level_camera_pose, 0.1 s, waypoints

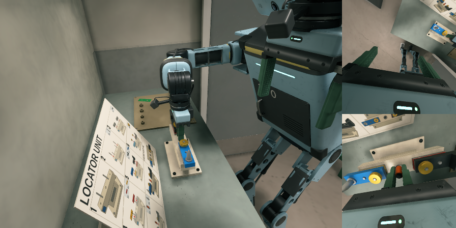R 10 445 590, -1 100 1, -16 -1 99, 17. L 194 168 300, 0 100 0, -36 0 93, 110. Base. Camera 1407, -3 51 86, 100 5 0
R503611397499600501484499599017 L548542325500600500464500593110 B500500500

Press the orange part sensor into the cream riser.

R503613397500600500484500599000
